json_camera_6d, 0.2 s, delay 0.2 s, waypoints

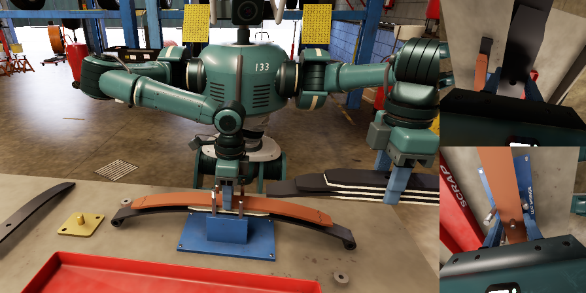R 21 124 684, 0 89 45, 13 -45 88, 45. L 283 70 481, 0 89 45, -13 45 -88, 45. Base. Camera 540, 0 -89 -45
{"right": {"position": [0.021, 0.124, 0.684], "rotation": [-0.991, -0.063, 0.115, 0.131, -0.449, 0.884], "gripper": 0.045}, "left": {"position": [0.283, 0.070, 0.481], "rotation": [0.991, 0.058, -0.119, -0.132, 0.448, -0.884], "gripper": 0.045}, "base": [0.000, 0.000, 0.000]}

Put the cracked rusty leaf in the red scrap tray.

{"right": {"position": [0.021, 0.078, 0.662], "rotation": [-0.991, -0.056, 0.118, 0.130, -0.443, 0.887], "gripper": 0.033}, "left": {"position": [0.283, 0.060, 0.479], "rotation": [0.992, 0.057, -0.113, -0.126, 0.440, -0.889], "gripper": 0.033}, "base": [0.000, 0.000, 0.000]}
